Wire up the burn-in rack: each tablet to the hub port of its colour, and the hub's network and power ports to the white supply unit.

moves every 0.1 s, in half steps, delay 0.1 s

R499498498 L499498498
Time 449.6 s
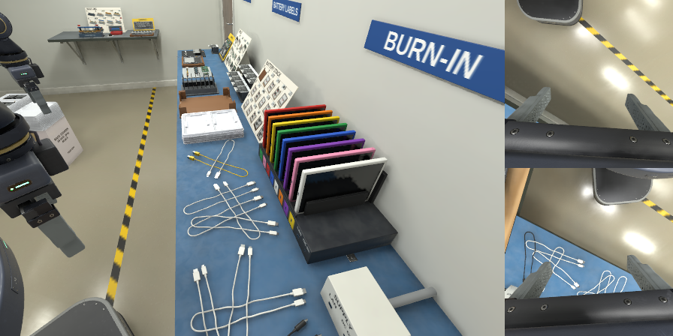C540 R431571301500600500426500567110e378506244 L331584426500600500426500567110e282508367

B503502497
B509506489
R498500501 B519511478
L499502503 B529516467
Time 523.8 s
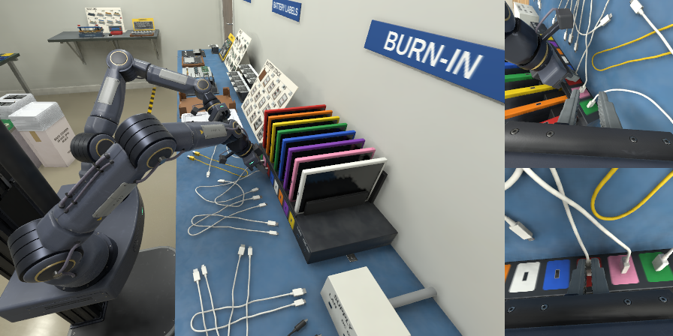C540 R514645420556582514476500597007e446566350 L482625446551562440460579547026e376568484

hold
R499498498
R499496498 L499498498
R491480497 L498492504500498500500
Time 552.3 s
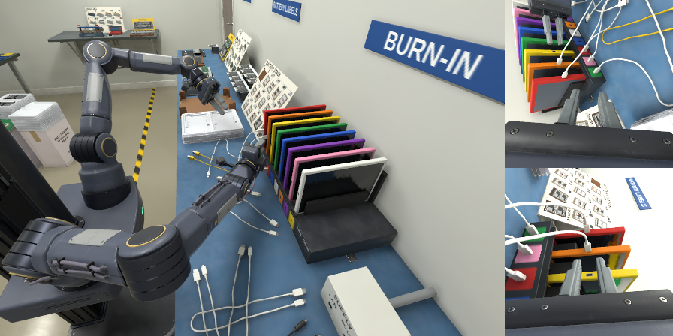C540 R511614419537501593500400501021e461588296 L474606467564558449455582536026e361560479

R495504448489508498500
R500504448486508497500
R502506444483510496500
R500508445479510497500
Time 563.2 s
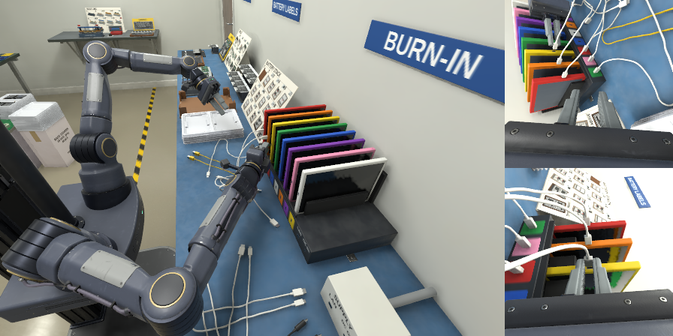C540 R514615419537500593499400500011e465613291 L474606467564558449455582536026e361560479

R502498499
R503498498
R504498500
R504498500
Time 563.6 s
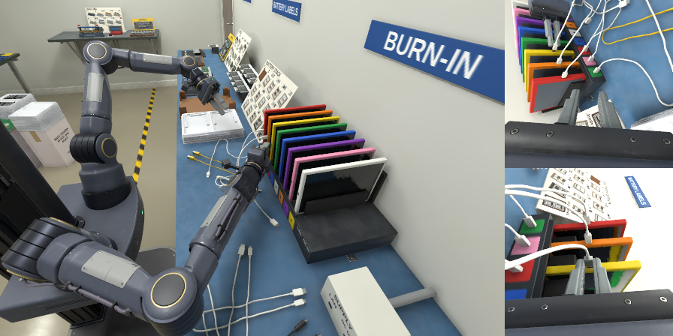C540 R515615419537500593499400500011e466614292 L474606467564558449455582536026e361560479

R504498500
R504498500
R506498501
R507498500
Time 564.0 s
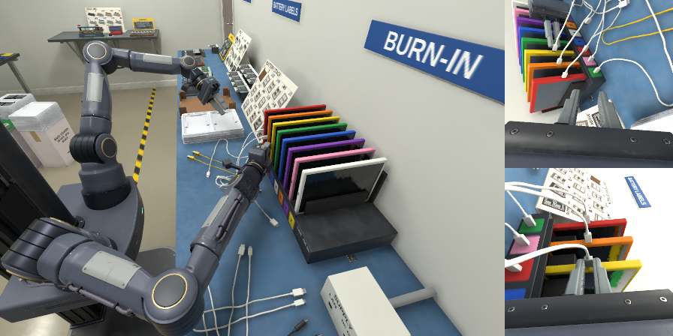C540 R515615420536500593499400500011e466615292 L474606467564558449455582536026e361560479

R508498502
R510498501
R512498500
R512500500
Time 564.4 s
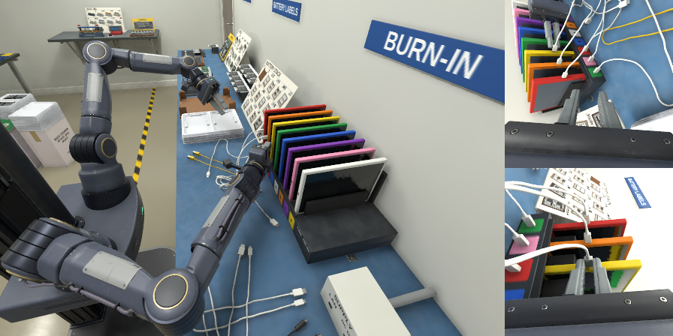C540 R516615420536500593499400500011e466616292 L474606467564558449455582536026e361560479

R512500500
R514500500
hold
R512500500
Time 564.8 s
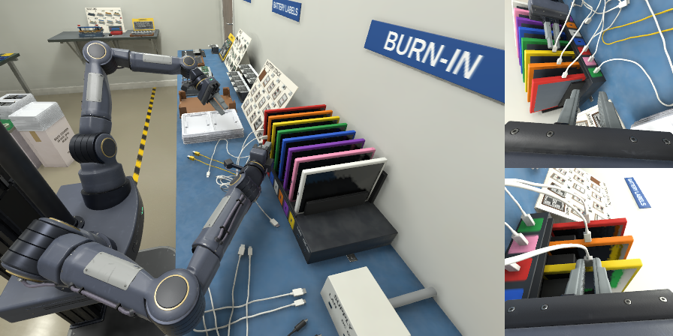C540 R517615420535500594499400500011e466618293 L474606467564558449455582536026e361560479

R512500500
hold
hold
hold
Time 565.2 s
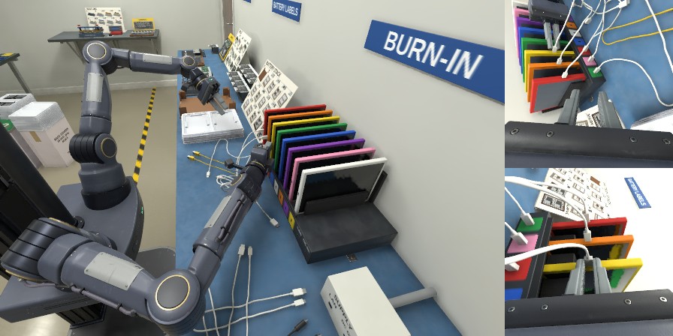C540 R517615420535500594499400500011e466618293 L474606467564558449455582536026e361560479

R508500497
R505500497
R501500497
R497500495
hold
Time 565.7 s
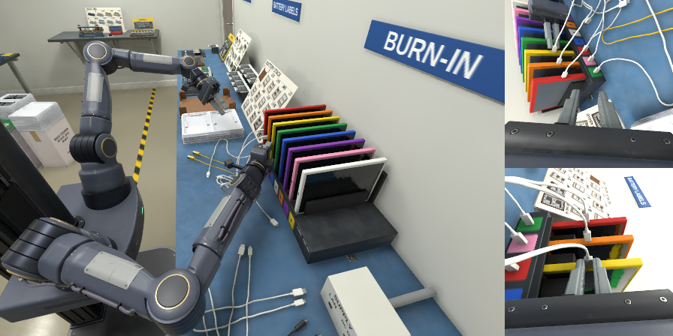C540 R517615420536499593499400500011e466617293 L474606467564558449455582536026e361560479

R496500498
hold
hold
R497500499
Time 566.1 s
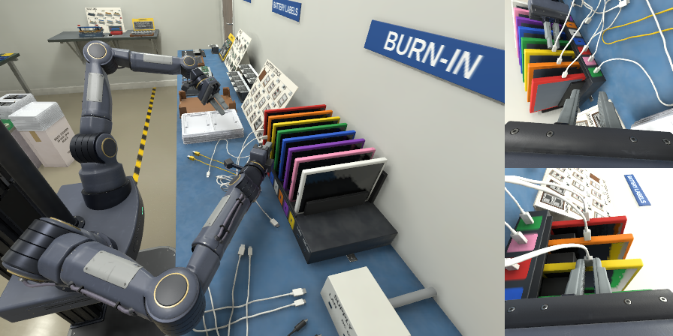C540 R517615420537499593499400500011e466616292 L474606467564558449455582536026e361560479

R499500498499500503514
R499500498499500503510
hold
hold
hold
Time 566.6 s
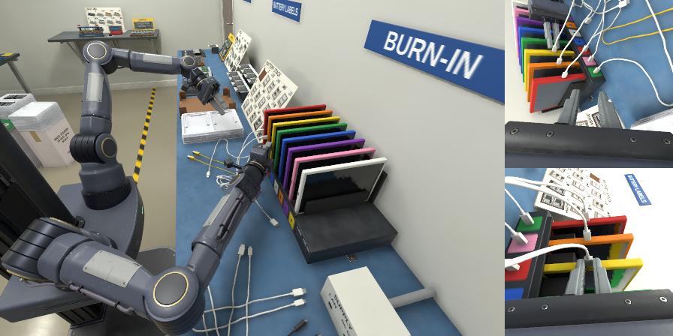C540 R517615420537500593500400500017e466615293 L474606467564558449455582536026e361560479

hold
R498496497
R490496485
R486498471
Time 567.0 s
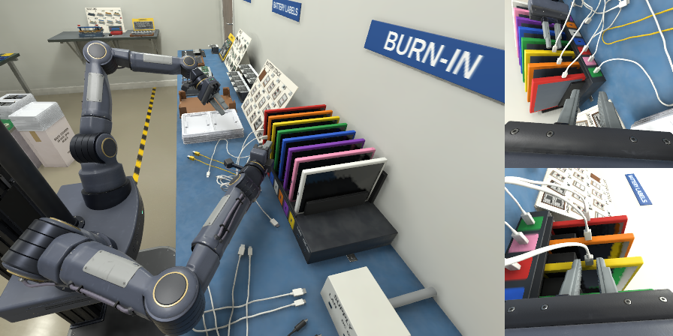C540 R517615419537500593500400500021e466615292 L474606467564558449455582536026e361560479

R482498457
R479498449
R482498445494500499500
R485498448489500498500
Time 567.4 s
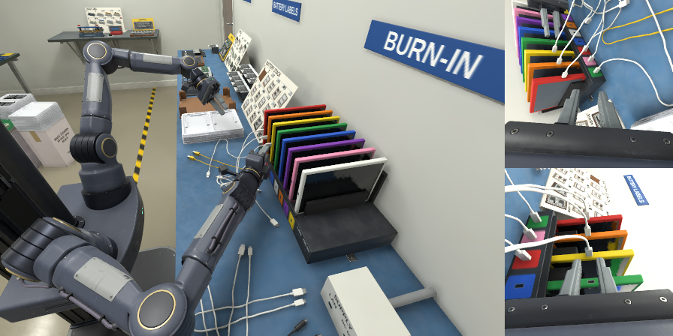C540 R513615409537502593500400502021e461613282 L474606467564558449455582536026e361560479

R490498447482502495500
R490502444475504495503
R490504447470504493500
R491504449464506492500
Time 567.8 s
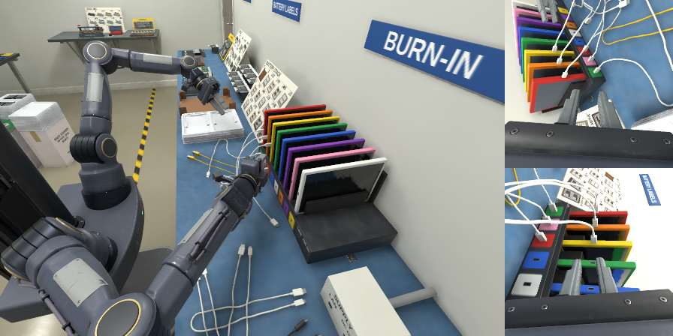C540 R511615399539513591497401516021e456602275 L474606467564558449455582536026e361560479

R493504452462506493500
R492502458462506493496e454404510
R495506463465506494500
R498508468468506494500e464426525
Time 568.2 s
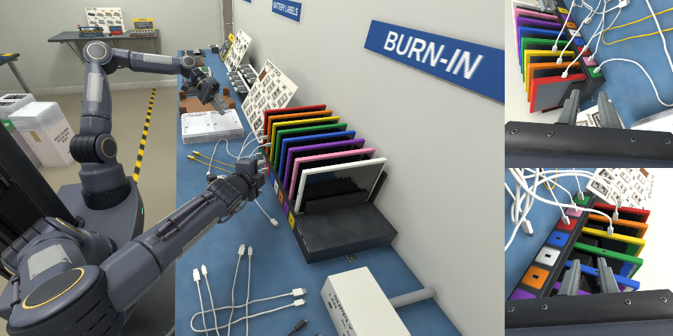C540 R510617389545535582493409542024e446580275 L474606467564558449455582536026e361560479

R498508475471504495506
R498508478471504495500
R499512477469506496500
R500514478467506497500
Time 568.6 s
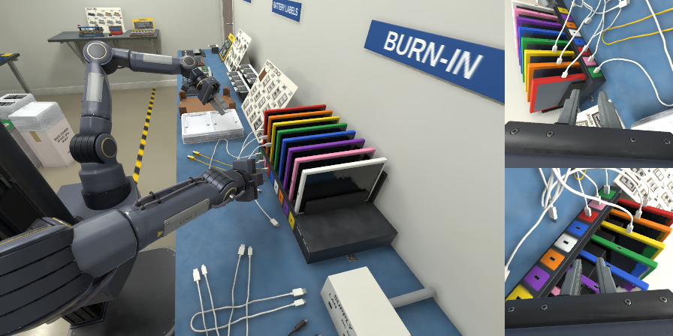C540 R510619384549551571492421561020e438565280 L474606467564558449455582536026e361560479

R500514481467506497500
R499516479467508497500
R499518479467508497500
R498518482467506497500
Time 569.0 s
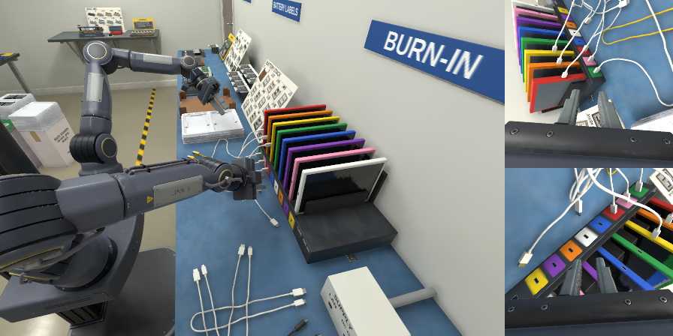C540 R510623379553565554494439579020e433554291 L474606467564558449455582536026e361560479

R499518484467506497500
R499520484468506499500
R500518486471506500500
R500518486473506498500
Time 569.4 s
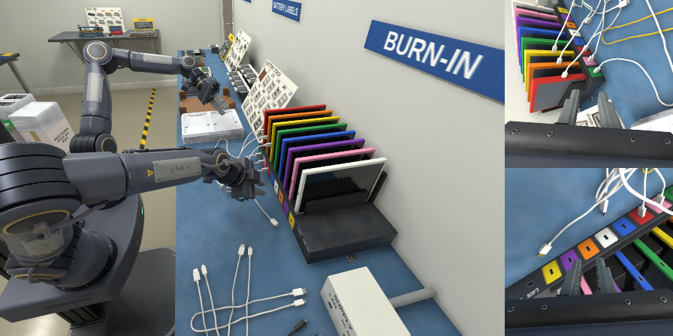C540 R510628376556576533498462592020e432550301 L474606467564558449455582536026e361560479

R499514487476506499500
R500512488478506500500
R499512491481504500500
R499512491484504501500
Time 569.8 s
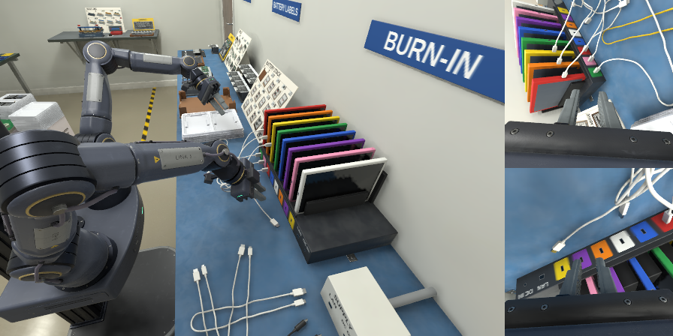C540 R510631374558580519501476597020e433550306 L474606467564558449455582536026e361560479

R497508492490502499500
R497504495494500499500
R498502497
hold
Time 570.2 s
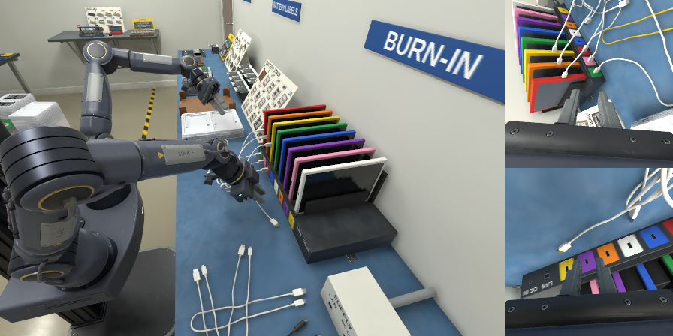C540 R510632373558580513502483598020e434550308 L474606467564558449455582536026e361560479

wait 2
L496498498503502501500
L494500494504504502503
L492500491508508505500
L489502490512512507500
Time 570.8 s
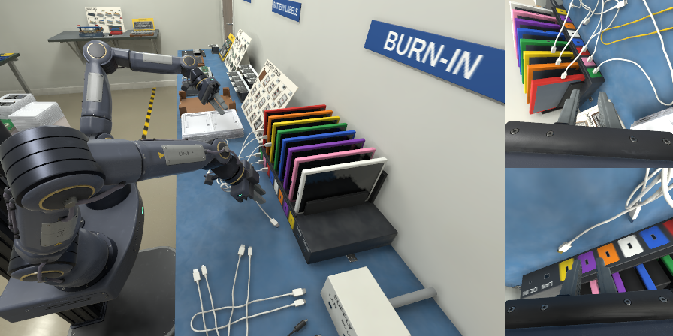C540 R510632373558581513502483598020e434550309 L474606467563559449455581538026e361559479

L485502488515514509500
L483502485518518510497
L481502481523520509500
L482504479524522508500
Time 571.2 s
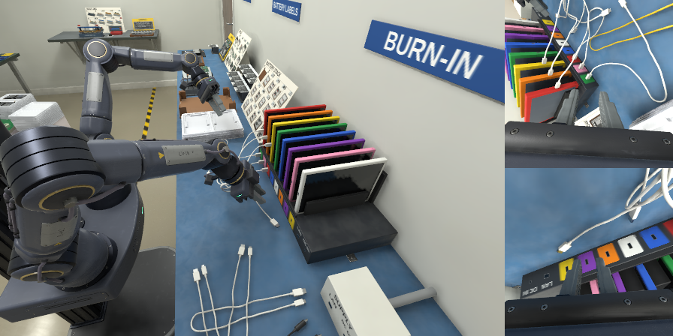C540 R510632373558581513502483598020e434550309 L471607464553568449455573551029e364558477

L480504477526524507500
L479504478527524504497
L477504479527524502500
L478504481527524502500e500490488
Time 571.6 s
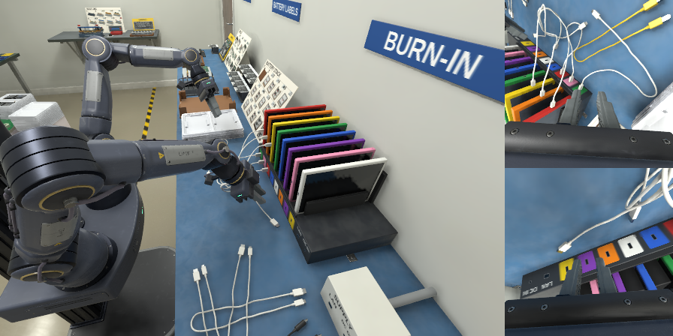C540 R510632373558581513502483598020e434550309 L467608460541579455462560571023e366554473

L480504480526524500500
L482504479524522497500
L486504478520520494500
L485504476520520494503
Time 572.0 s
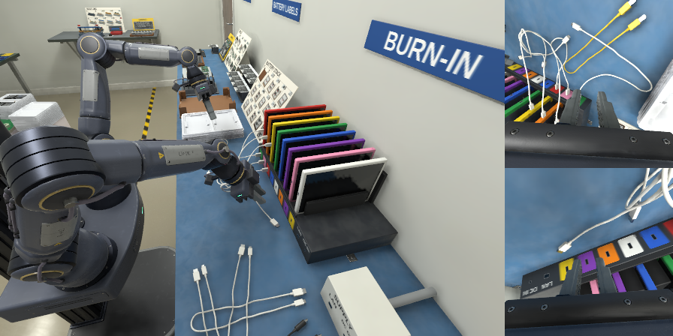C540 R510632373558581513502483598020e434550309 L463610456535587465476545586023e365551470

L487508475521520491500
L487510473521520489500
L488514470520522487500
L487514468520524487497
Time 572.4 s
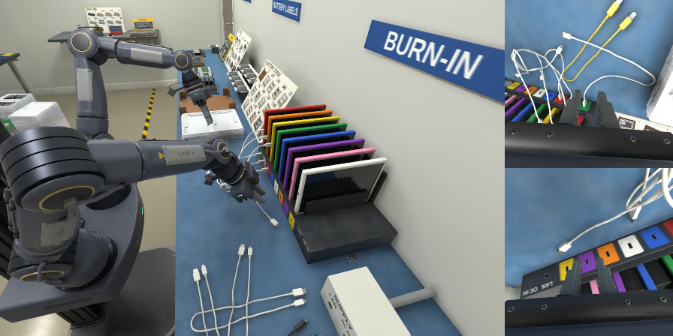C540 R510632373558581513502483598020e434550309 L461612451536589473492532594026e362548465

L488514470519524485500
L489514469518524484500
L491514468515522483500
L491512468514522481500
